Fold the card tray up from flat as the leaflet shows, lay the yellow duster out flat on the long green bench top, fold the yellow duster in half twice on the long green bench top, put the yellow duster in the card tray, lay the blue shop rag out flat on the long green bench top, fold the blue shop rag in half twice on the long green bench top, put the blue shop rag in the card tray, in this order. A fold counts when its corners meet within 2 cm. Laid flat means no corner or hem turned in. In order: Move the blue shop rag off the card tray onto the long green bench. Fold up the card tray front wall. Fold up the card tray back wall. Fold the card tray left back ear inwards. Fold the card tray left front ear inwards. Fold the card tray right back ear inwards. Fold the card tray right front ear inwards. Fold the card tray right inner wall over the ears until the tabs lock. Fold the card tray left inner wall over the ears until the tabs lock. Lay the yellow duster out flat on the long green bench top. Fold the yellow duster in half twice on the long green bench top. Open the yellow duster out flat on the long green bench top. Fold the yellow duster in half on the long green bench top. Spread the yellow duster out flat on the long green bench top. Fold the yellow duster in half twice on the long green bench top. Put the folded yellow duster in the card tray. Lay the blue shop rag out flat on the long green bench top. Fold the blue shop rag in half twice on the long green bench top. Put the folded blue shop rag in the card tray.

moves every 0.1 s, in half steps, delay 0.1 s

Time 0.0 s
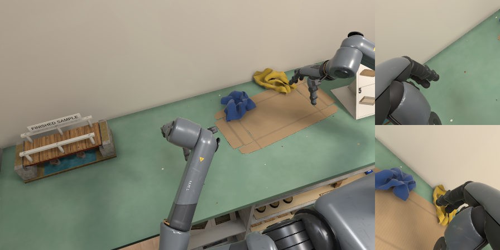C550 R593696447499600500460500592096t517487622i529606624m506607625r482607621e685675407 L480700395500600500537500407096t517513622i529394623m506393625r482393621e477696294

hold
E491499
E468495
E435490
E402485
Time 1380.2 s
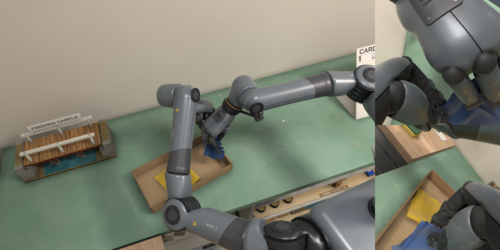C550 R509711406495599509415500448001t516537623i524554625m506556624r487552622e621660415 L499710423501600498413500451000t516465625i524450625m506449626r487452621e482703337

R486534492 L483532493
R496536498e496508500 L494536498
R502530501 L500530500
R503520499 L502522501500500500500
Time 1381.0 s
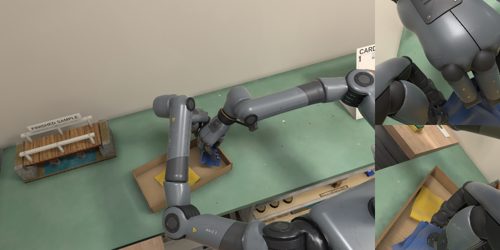C550 R506721404495599509415500448001t516537623i524554625m506556624r487552622e617663414 L496719421502600497413500451000t516465625i524450625m506449626r487452621e482707332

hold
hold
hold
hold
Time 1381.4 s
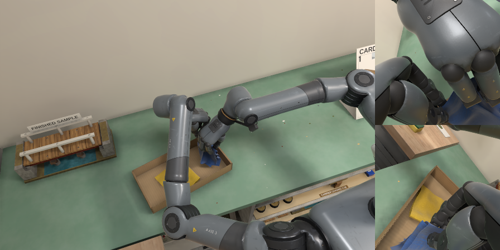C550 R506721404495599509415500448001t516537623i524554625m506556624r487552622e618663414 L496719421501600497413500451000t516465625i524450625m506449626r487452621e482707332

hold
R503506499 L501508498
R503516499 L501516498
R507524503 L504524500497498501500
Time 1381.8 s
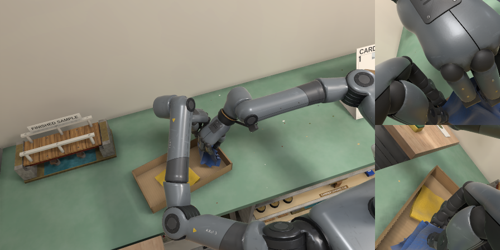C550 R507722404495599509415500448001t516537623i524554625m506556624r487552622e618664414 L496721421501600497413500451000t516465625i524450625m506449626r487452621e482707332

R513524505499500502500 L510528502
R523518512496500505500 L518524508497500503500
R528510516495500507500 L525516513498500506500
R530506517497500507500i499490496 L530508517497500507500
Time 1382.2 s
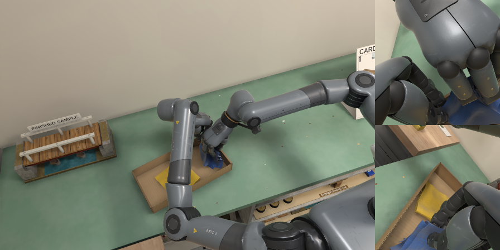C550 R510726406493599507415497448001t517537623i524554625m506556624r487552622e621666416 L499726422500600495413497450000t516465625i524450625m506449626r487452621e483709332

R530506517497500507500 L530508517497500507500
R530506517495502507500e539506510 L530508517497500507500
R530506517496500505500 L528508516497500507500
R529508519498500506500 L530506517495500507500
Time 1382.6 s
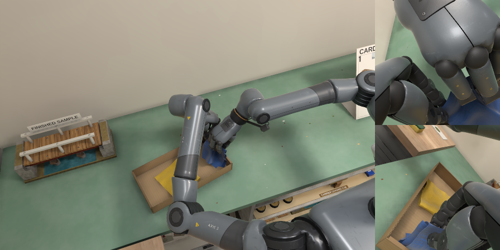C550 R516728410487599504415491449001t517537623i524554625m506556624r487552622e629669419 L505727425494600492414491450000t516465625i524450625m506449626r487452621e484709336

R528508516497500507500 L530508517495500507500
R530508517495500507500 L529510519497500507500
R530508517495500507500 L529508519497500507500
R529506519498500506500 L528508516498500506500
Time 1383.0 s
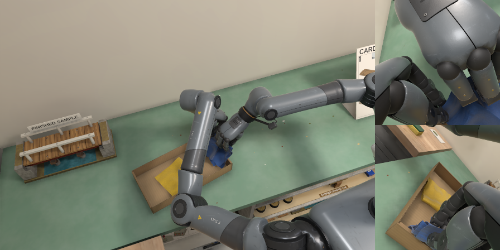C550 R522730413483598501416486448001t517537623i524554625m506556624r487552622e637672420 L512729429489599489414485450000t516465625i524450625m506449626r487452621e487708341

R530506517498500506500 L528508516498500506500
R530506517e532506500 L528508516498500506500
R528506516497500503500 L529506519498500504500
R528506516496500505500 L527506518498500504500
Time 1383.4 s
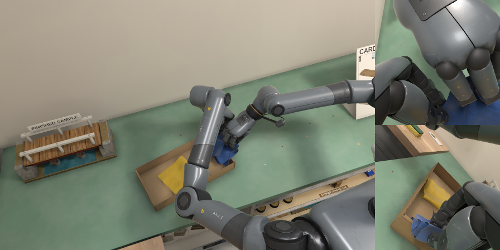C550 R528731417479598500416482449001t516537623i524554625m506556624r487552622e644675421 L518731433485598487415481451000t516465625i524450625m506449626r487452621e490707346

R530508517 L528508516498500506500
R531508515498500504500 L528508516
R531506515498500504500 L528508516498502504500
R531506515498500504500e528504496 L528506516498502504500
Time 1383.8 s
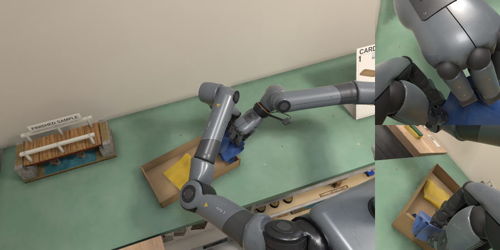C550 R534733420476597497417478449001t516537623i524554625m506556624r487553622e651678420 L524732436483597485416477451000t516465625i524450625m506449626r487452621e494707350

R530506517498500504500 L528508516498500504500
R530508517497502503500 L528510516498500504500
R528508516497502503500 L528510516498500504500
R527506518498500504500 L527508518498500504500
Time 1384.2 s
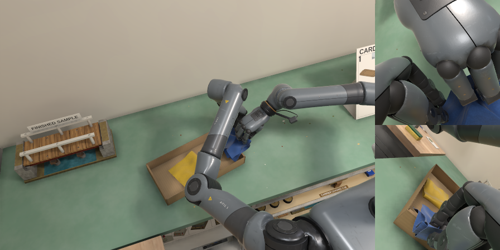C550 R540734424473596496417475450001t516537623i524554625m506556624r487553622e657680419 L530734440480597483416474452000t516465625i524450625m506449626r487452621e498706355

R527508518t502515495 L528508516
R528508516499500502500 L528508516499500502500
R528508516499500502500 L528508516499500502500
R527508513499500502500 L526508515499500502500
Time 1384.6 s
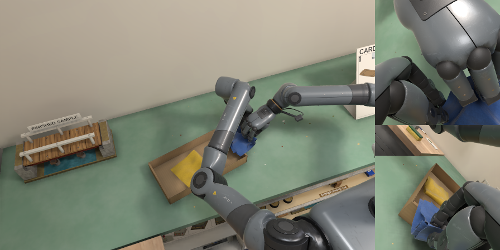C550 R546736427471596495418473450001t516537623i524554625m506556624r487553622e662682418 L536736443478596482417472452000t516465625i524450625m506449626r487452621e502705359

R523508512 L522508514499500502500
R518504510499500502500e512500496 L518506510
R512504507 L512504507
R507502505 L505502504
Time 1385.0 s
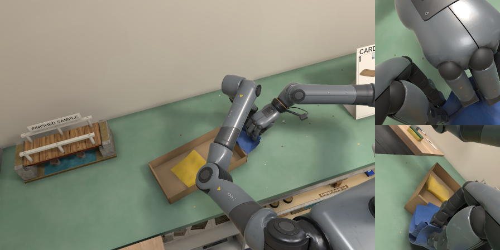C550 R551737430470595494418471450001t516537623i524554625m506556624r487552622e666684417 L540737446477595481417471452000t516465625i524450625m506449626r487452621e506704362

L502500501
hold
hold
R504494502 L504496502
R508488506498500499500 L509490504
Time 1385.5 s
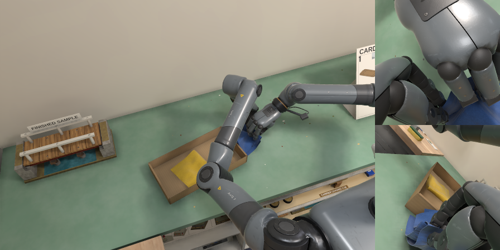C550 R551738430470595494418471450001t516537623i524554625m506556624r487552622e666684417 L541737446477596481417471452000t516465625i524450625m506449626r487452621e507704363

R516486509 L518488508
R521488511 L524490510
R525492513 L526494511
R528498511 L526498511
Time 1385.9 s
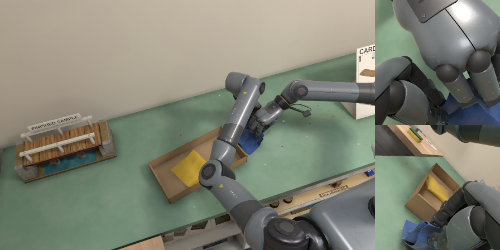C550 R554735432470595493418471450001t516537623i524554625m506556624r487552622e668683416 L544735448477596481417471452000t516465625i524450625m506449626r487452621e509702365

R528502510499502502500 L527504509499500502500
R528504511 L527506509
R528508511e516498494 L527508509
R528512510497500501500 L527510509501500503500
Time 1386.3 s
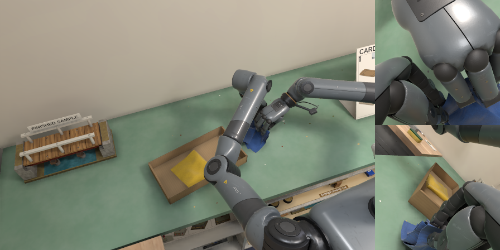C550 R560735434469595494418470451001t516537623i524554625m506556624r487552622e673683414 L550736450476595481417470452000t516465625i524450625m506449626r487452621e513701368

R527510509 L526512511
R527512509499500502500 L526512511498500504500
R526512511498500504500 L525512508
R526514511 L524512510499500502500
